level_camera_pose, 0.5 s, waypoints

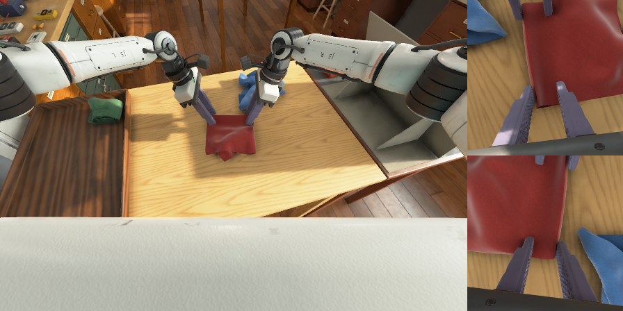R 56 480 438, -27 96 0, 1 0 100, 35. L -78 478 438, 38 93 -1, -1 -1 -100, 35. Base. Head 0 60. Camera 511, 0 87 50, 100 0 0
R514620360473596500501500600035 L481620359538593499499499400035 B500500500 E500500

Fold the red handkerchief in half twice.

R518607356475597500495499600035 L475608354535593498493500400035
